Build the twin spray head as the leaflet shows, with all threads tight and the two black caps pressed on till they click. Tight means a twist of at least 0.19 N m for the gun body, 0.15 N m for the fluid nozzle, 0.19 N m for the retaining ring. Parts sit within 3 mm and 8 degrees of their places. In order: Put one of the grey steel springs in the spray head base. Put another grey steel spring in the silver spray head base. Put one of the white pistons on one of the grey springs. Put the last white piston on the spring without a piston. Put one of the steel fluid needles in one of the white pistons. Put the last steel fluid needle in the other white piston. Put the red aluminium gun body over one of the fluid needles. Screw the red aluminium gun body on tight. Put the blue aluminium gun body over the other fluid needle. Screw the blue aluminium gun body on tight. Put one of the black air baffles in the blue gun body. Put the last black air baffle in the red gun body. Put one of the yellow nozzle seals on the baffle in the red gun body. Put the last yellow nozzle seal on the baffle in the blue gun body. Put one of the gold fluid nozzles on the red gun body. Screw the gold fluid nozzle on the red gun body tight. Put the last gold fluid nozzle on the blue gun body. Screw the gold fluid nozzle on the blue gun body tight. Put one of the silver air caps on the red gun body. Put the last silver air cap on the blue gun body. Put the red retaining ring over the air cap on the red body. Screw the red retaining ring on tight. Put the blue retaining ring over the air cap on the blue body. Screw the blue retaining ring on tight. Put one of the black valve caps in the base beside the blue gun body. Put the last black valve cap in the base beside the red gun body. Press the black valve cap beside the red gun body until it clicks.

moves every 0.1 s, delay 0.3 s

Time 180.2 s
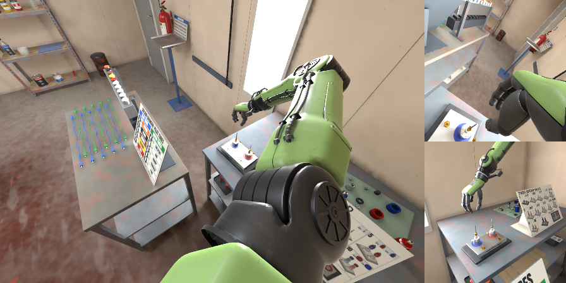C550 R537653410500600500440500580025t515527625i524566625m507567625r490540566e566554341 E448550

hold
B500500498
B500500492
B500500481
R501500499 B500500469
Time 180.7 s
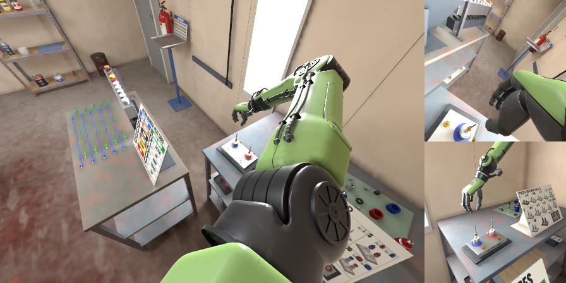C550 R537653410500600500440500580025t515527625i524566625m507567625r490540566e566554340 E448550

R502500499 B500500457
R503500499 B500500448
B500500439
B500500433
B500500426
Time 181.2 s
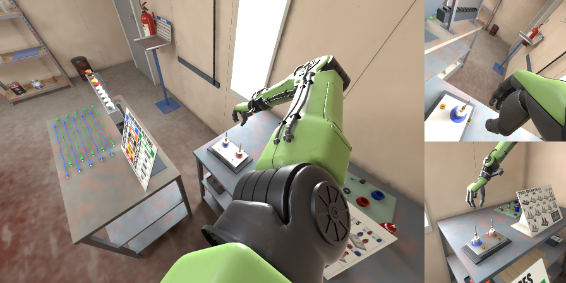C550 R537653410500600500440500580025t515527625i524566625m507567625r490540566e564554341 E448550

R501499500 B500500422
R501499500500501500500 B500500418
B500500417
R500500499 B500500416
B500500418
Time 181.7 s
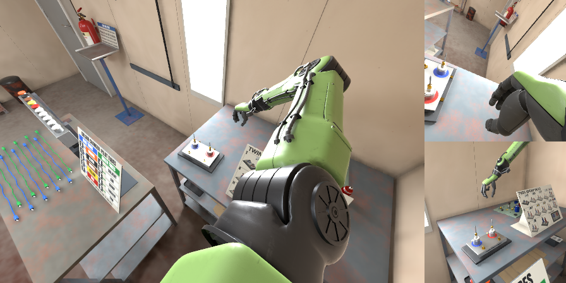C550 R538653410500600500440500580025t515527625i524566625m507567625r490540566e563555342 E448550

B500500422
B500500426
B500500432
B500500439
R498499499 B500500447
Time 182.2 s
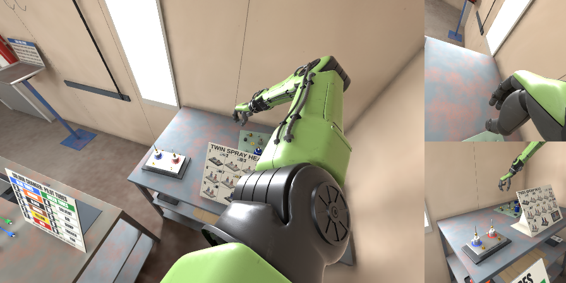C550 R537653410500600500441500581025t515527625i524566625m507567625r490540566e563555342 E448550

B500500457
B500500467
R498500500 B500500479
B500500490
R497499500500499500500
